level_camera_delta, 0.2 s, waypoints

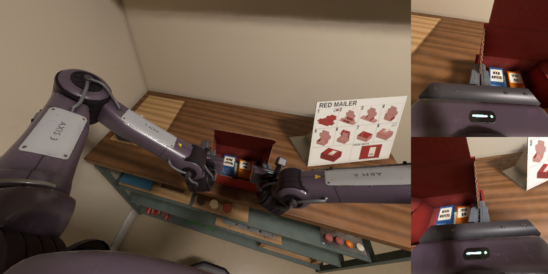R 234 543 355, 25 48 84, 95 2 -30, 2. L 27 541 413, 21 48 85, 97 -1 -23, 2. Base. Head 16 47. Camera 1532, 0 73 68, 100 0 0

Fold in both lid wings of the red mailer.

R499499501499501500513 L501501500498501500498 B500500500 E499500
